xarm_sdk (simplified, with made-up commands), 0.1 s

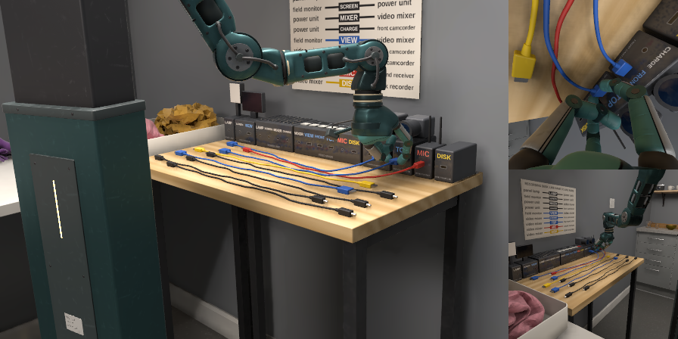R 432 -344 39, 55 -15 -82, 81 -13 57, 28, tips 0 30 106, 17 10 152, -15 9 152. Base. Camera -724 -786 355, 79 55 -26, 56 -83 -5
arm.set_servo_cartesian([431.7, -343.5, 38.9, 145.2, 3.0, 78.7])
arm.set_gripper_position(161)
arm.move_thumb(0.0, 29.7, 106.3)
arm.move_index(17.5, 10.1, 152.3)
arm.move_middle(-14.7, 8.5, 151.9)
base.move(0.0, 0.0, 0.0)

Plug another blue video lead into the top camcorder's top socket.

arm.set_servo_cartesian([435.0, -344.5, 38.7, 145.1, 3.1, 78.7])
arm.set_gripper_position(75)
arm.move_thumb(0.0, 29.7, 106.4)
arm.move_index(6.8, 4.1, 147.2)
arm.move_middle(-3.7, 1.6, 146.2)
base.move(0.1, 0.0, 0.0)
